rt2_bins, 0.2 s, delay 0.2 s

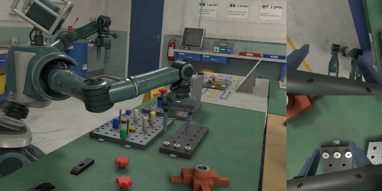R 371 -551 120, -1 0 -100, -72 70 1, 66. L 425 225 263, 0 0 -100, 0 -100 0, 110. Base. Camera -242 -1299 467, 52 82 -24, 85 -52 7

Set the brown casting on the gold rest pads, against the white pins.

0 125 94 128 128 128 132 102 128 128 128 128 128 128 0 128 128 128
